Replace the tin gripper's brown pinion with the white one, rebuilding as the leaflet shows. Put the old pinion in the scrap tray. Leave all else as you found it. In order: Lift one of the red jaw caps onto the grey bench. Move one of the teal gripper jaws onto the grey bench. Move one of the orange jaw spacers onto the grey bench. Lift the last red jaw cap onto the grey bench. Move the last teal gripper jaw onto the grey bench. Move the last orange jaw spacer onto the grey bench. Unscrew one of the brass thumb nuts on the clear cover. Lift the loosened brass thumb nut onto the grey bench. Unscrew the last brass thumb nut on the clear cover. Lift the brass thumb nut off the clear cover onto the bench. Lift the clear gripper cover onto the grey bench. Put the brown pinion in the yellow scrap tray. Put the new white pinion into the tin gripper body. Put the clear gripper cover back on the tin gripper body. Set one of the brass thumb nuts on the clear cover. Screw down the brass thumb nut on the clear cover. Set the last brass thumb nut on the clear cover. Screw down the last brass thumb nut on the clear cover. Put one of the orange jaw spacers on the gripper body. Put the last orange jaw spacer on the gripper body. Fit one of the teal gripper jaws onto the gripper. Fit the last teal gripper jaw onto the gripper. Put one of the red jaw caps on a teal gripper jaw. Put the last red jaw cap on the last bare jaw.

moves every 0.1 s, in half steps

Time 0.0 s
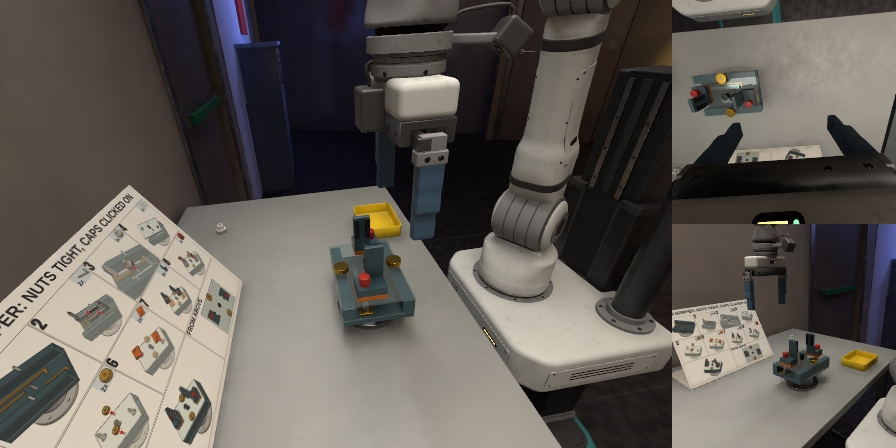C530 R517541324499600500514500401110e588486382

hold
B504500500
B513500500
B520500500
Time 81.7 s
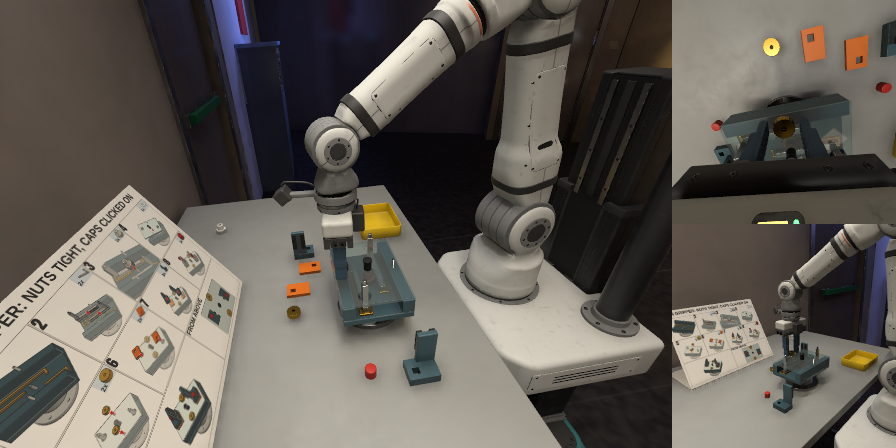C530 R499593363500600500503500600039e575486384

R500498500500598500500
R500498500500618500500
R500500500500618500500
R500500500502618501500
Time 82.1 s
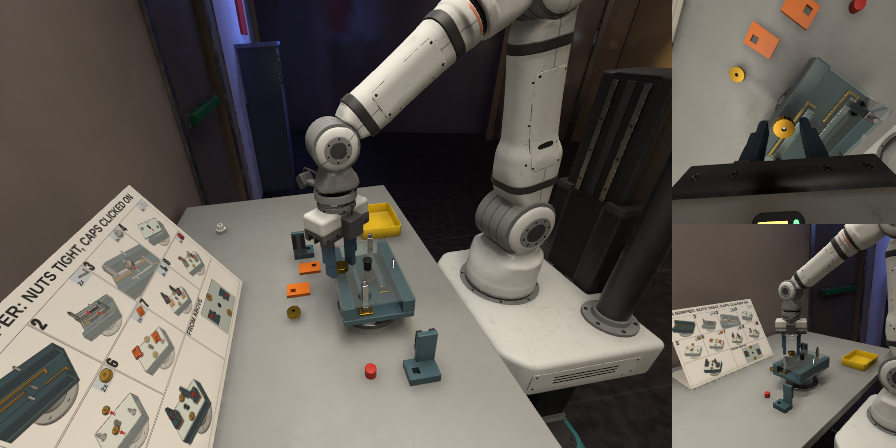C530 R499593363500600499578500562039e575486384

R500500500502620499500
R500500500500620500500
R500500500500620500500
R500500500500618500500
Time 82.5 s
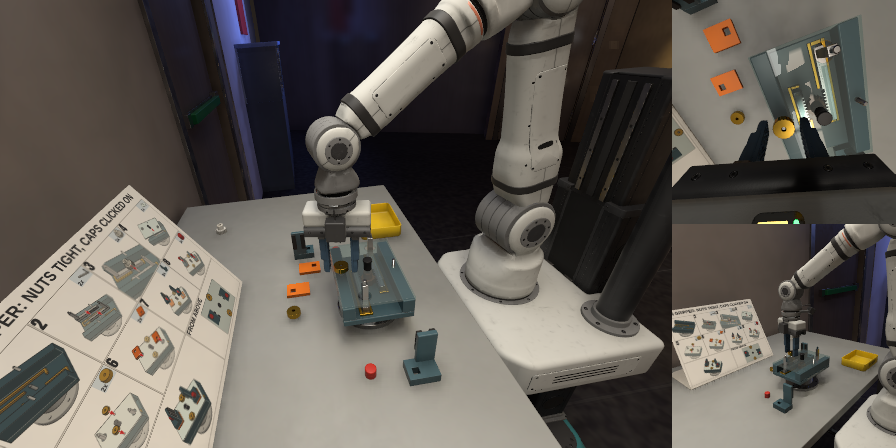C530 R499593363500600500598500479039e575486384

R500500500500618500500
R500500500501620498500
R500498500501620498500
R500500500502618501500
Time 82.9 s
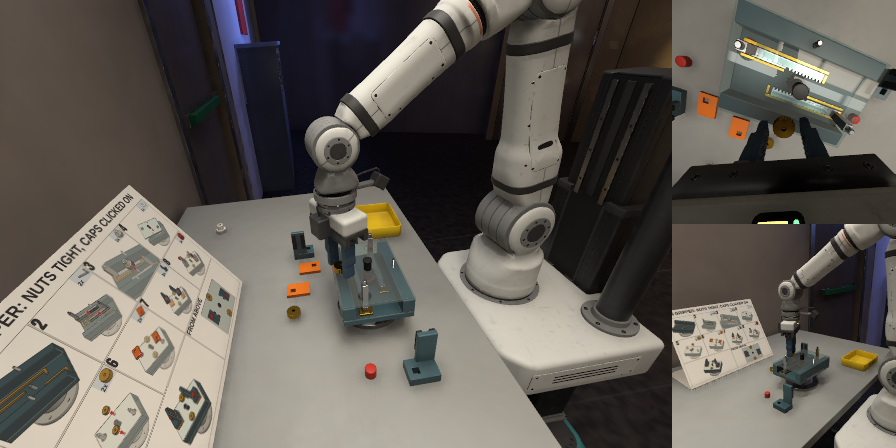C530 R499593363500600500545500411039e575486384

R500500500502618501500
R500500500500620500500
R500500500500620500500
R502500501500618500500
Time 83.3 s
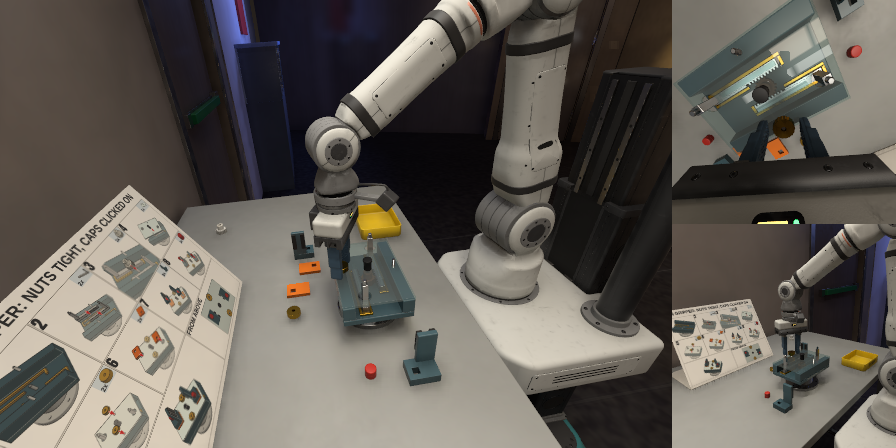C530 R499593363500600500460500408039e575486384

R502500501500618500500
R500500500500620500500
R500498500500620500500
R500498500500618500500
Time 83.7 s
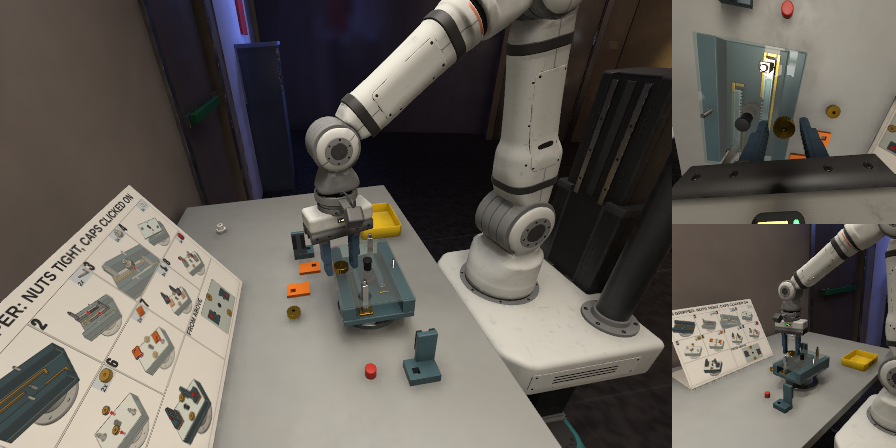C530 R499593363500600500404500473039e575486384

R500500500500610500461
R500500500500570500500
R500500500500526500500
hold
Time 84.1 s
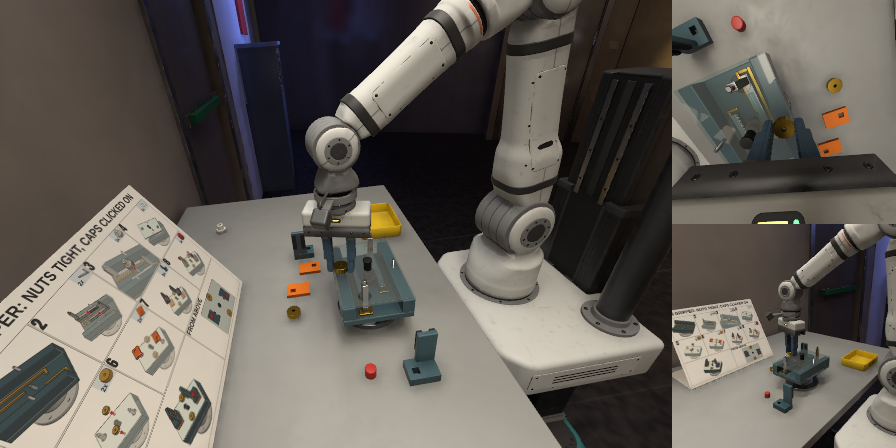C530 R499593363500600500401500515026e575486384

R500500500500492500500
R500500500500450500500
R500498500500406500500
R500498500500386500500
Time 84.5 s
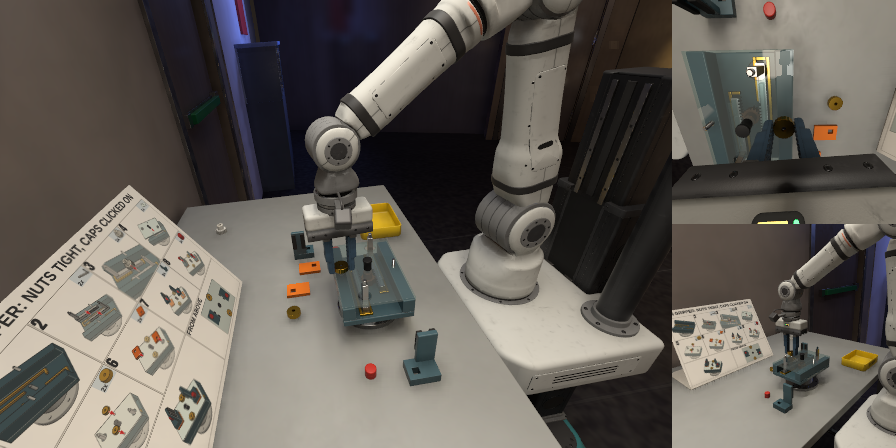C530 R499593363500600500405500469026e575486384

R500498500500382500500
R500498500500380500500
R500498500498380499500
R500498500498382499500
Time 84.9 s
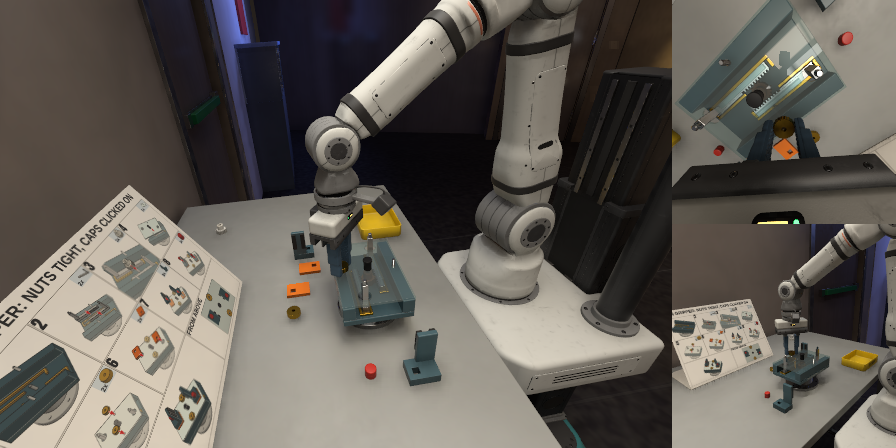C530 R499593363500600500463500407026e575486384

R500496500500382500500
R500496500499380502500
R500496500498380499500
R500496500498380499500
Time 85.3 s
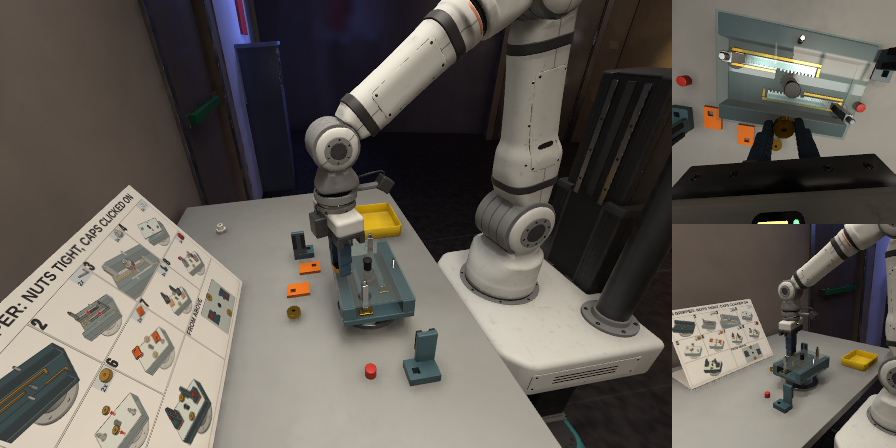C530 R499593363500600500549500413026e575486384

R500496500498380499500
R500496500498382501500
R500496500498382501500
R500494500498380499500
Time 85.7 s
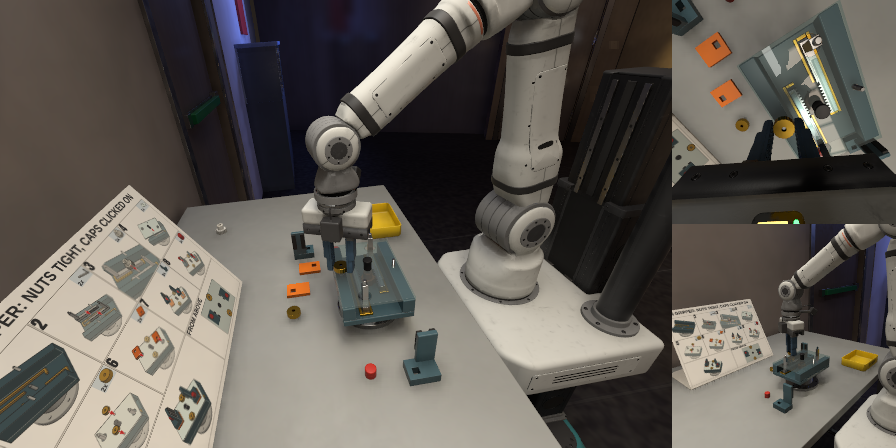C530 R499592363500600500598500482026e575486384

R500494500500380500500
R500494500500380500500
R500494500500382500500
R500494500498382499500
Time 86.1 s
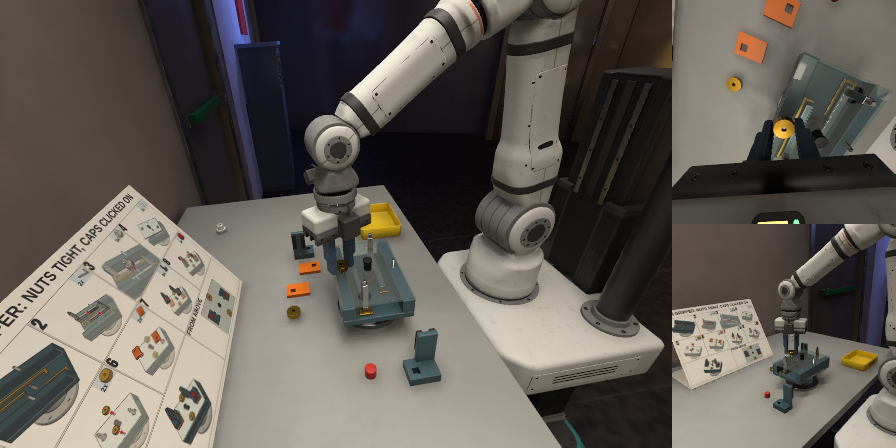C530 R499592363500600500576500565026e575486384

R502496501498380499500
R500500500500380500500
R500500500499390502500
R500500500498430499500
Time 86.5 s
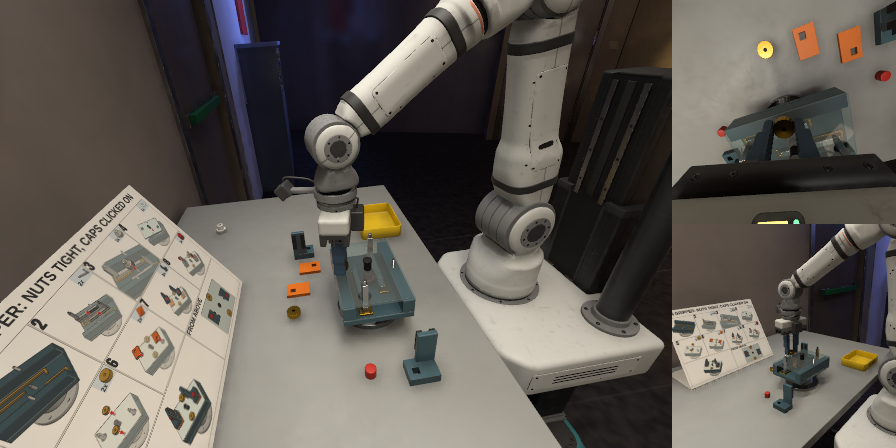C530 R499592363500600500504500600026e575486384

R500498500500474500500
R500498500500496500500
hold
hold
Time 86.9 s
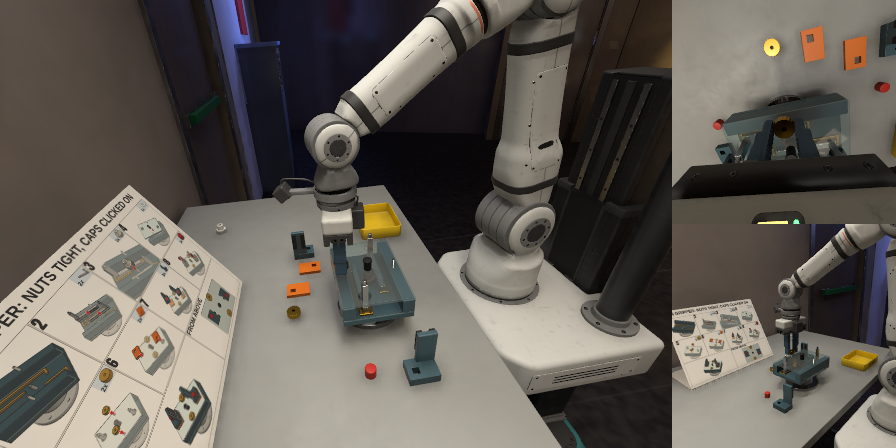C530 R499592363500600500499500600026e576486384

R500476500
R500456506500502500500
R501458534500512500500
R500476565500526500500
